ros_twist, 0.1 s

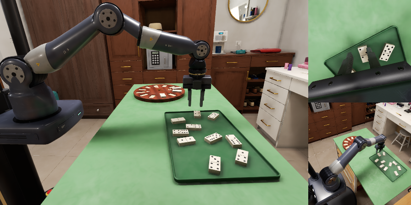R 700 114 53, 0 3 -100, 99 -12 0, 37. Base. Camera 583 -564 316, -9 93 -35, 100 8 -4

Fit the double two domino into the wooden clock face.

twist: {linear: {x: 0.019, y: -0.062, z: -0.013}, angular: {x: 0.00, y: 0.00, z: 0.00}}
gripper: {position: 0.037}
cmd_vel: {linear: {x: 0.000, y: 0.000}, angular: {z: 0.00}}
